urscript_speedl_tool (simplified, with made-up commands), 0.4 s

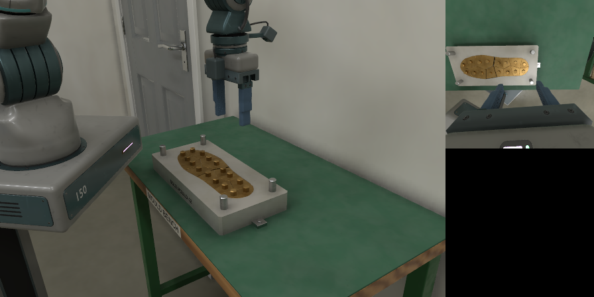R 9 236 706, 0 100 0, 58 0 -82, 70. Base. Camera 1231, -2 40 92, 100 4 0

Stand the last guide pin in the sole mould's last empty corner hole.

halt
